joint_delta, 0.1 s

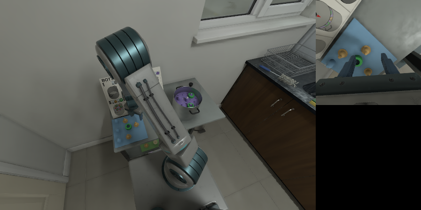R joints -34 32 -18 126 22 25 41, 440 130 107, 0 0 -100, -66 -75 0, 60. Torso joints 557. Base. Head -18 52. Camera -5 127 781, 58 -19 -79, -31 -95 0

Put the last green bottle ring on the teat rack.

R464550523474521476531500 B500500500 E500500
